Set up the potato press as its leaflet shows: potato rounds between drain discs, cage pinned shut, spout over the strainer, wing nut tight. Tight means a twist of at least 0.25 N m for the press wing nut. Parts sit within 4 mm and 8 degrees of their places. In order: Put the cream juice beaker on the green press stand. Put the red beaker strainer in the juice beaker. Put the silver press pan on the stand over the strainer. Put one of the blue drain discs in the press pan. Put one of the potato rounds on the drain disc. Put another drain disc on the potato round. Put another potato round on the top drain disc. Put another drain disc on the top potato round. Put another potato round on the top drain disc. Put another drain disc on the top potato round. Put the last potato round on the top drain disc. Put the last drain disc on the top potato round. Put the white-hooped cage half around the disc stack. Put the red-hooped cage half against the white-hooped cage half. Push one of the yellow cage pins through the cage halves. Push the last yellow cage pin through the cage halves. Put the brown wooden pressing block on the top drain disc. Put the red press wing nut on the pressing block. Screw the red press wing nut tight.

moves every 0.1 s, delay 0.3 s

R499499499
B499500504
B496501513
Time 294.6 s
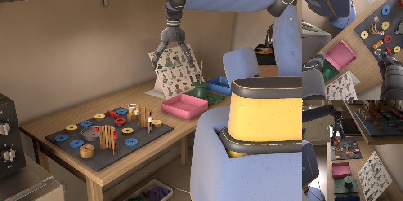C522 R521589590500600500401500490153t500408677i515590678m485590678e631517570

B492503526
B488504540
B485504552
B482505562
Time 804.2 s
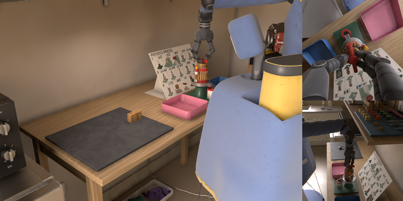C522 R570601668500600500403500476019t500478676i515516677m485520677e675509629

R500498499501512500500
R501498500
hold
R501498500500501500500
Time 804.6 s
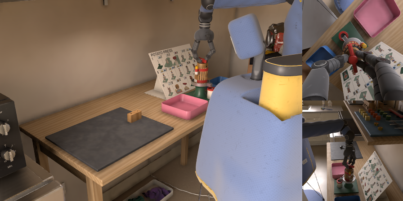C522 R570601668500600499400499497018t500478676i515516677m485520677e675509630

hold
hold
R500498499500505499500
R500498499500510499500
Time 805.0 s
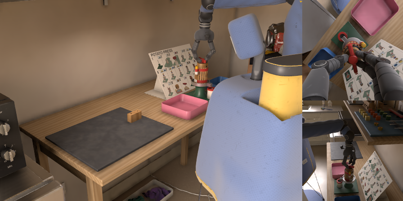C522 R570601668499600500400499503018t500478676i515516677m485520677e676510631

R500498499500513500500
R500498499500515500500e501502502
R500498499500516500500e499496495
R500497499501515500500i500492497e498491490
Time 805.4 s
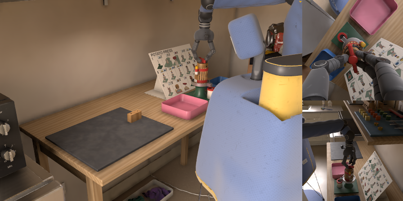C522 R570601668500600499400500509018t500478676i515516677m485520677e675510631

R501497499501514500500e500495493
R500498499500512500500e500499499
R500498499500507500500e500502502
hold
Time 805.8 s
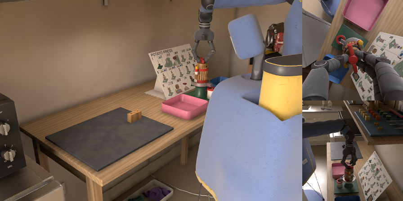C522 R570601668499600500405500530018t500478676i515516677m485520677e675509629

hold
hold
R501498499500505500500
R500497499500510500500
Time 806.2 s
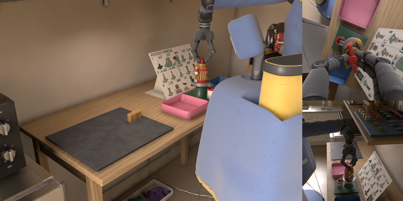C522 R570601668499600500408499540018t500478676i515516677m485520677e675508629

R500497499500513500500
R501497499500515500500
R501497499500516500500
R501498498500516499500e499501502
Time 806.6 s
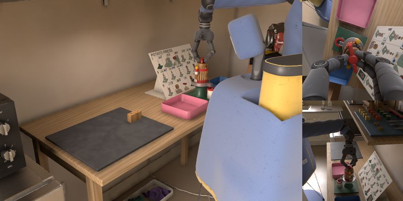C522 R570601668499600500412499548018t500478676i515516677m485520677e676509629

R501498498500514499500e499500501
R501498498500511500500e500501502
R501498499500507500500e502502502
Re500502502
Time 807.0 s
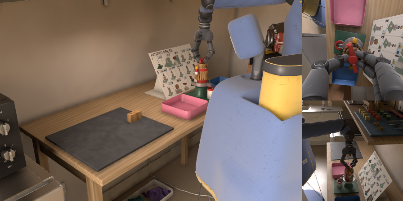C522 R570601668500600500425500566018t500478676i515516677m485520677e676510631

hold
hold
hold
R501498499500505500500
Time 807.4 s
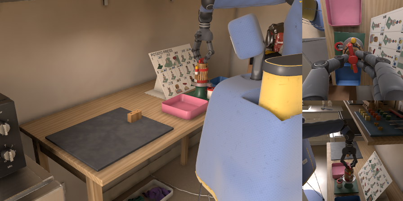C522 R570601668499600500430500571018t500478676i515516677m485520677e676510631

R501498499500510500500
R500498499500513500500
R500498499501515500500
R501498498501516499500
R501498498500516499500e499500501
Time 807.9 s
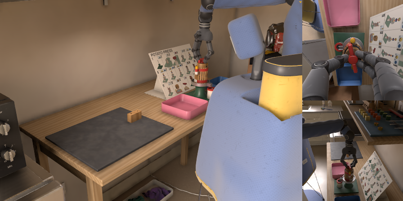C522 R570601668499600500435500576018t500478676i515516677m485520677e676511631

R501498498500514500500e499495494
R501497498500512500500e499491489
R501497498500507500500e499493492
hold
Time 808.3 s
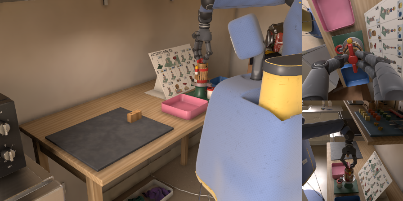C522 R570601668500600500452500588018t500478676i515516677m485520677e676511632

hold
hold
Rt500503499i500496498m500497499
R500498499t500501500i500499500m500500501
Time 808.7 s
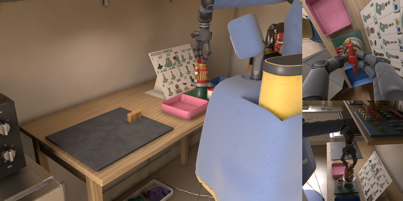C522 R570601668499600500462500592018t500478676i515516677m485520677e675509629

R499498499t500498500i500501500m500502500
R499498500t500497500i500503500m500503500
R499498500t500496500i500504500m500504500
R498499500t500492500i500512500m500508500
R498499499500495500500t500484500i500520500m500516500
R499499499500489500500t500478500i500526501m500523500
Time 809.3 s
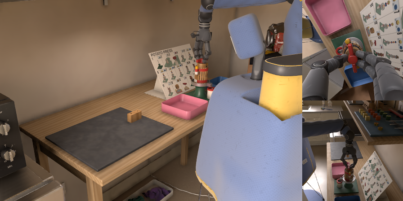C522 R570601668499600500462500592023t500475676i515518677m485522678e675509629

R500499499500482500500t500474500i500528501m500527500
R500499498501476500500t500473500i500528500m500528500e499496495
R500498498501469500500t500482500m500519500e498494492
R500498498500463500500e497494492
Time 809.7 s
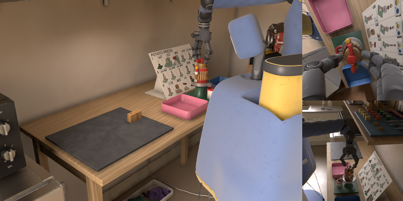C522 R569601669499600500453500588061t500457677i515540678m485540678e674508629

R499498500500457500500i500504500e497494492
R499499500501454500500e497493491
R499499499501453500500e496492491
R500499498500453500500e496492490
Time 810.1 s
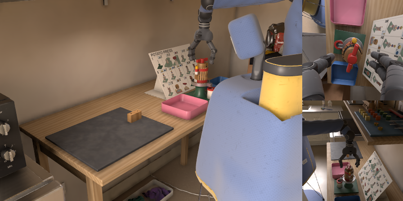C522 R569601669500600500418500557105t500436677i515563678m485563678e674506626

R499498499500454500500
R499499499501454500500e500501502
R499498499501454500500e501503505
R500499499501454500500e499499499
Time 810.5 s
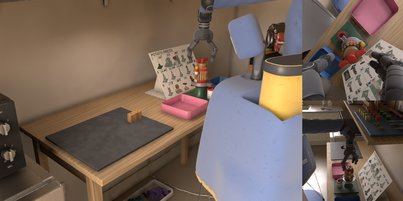C522 R569601669500600500400500493106t500435677i515564678m485563678e672502621

R500499498500454500500e499501500
R499498498500455500500e500503504
R500499499501455500500e499500501
R500499499501455500500e501502504
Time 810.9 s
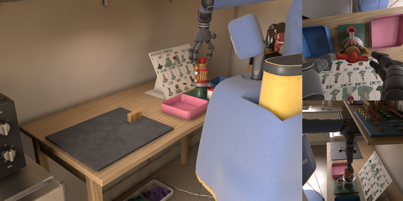C522 R569601669499600500427500432106t500435677i515564678m485563678e672502620

R500498498501454499500e501504505
R500499499500454499500e499501501
R499499499500457500500e500503504
R499498498500462500500e505513517
